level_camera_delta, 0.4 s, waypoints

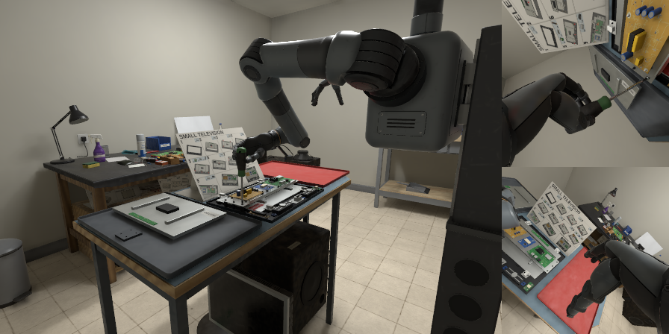R 337 -13 1224, 0 100 0, -89 0 46, 96, tips 17 -13 122, 29 106 123, 6 107 125, -18 107 121. L -29 180 916, -44 31 -84, 87 -8 -48, 22, tips 17 -27 123, 25 -65 125, 6 -66 124, -14 -61 121. Base. Camera 370, 0 22 98, 100 1 0

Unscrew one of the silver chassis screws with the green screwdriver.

R499500500t500500500 L498502500500481500486t505466486i499519494m500514494r500505498 B500500500
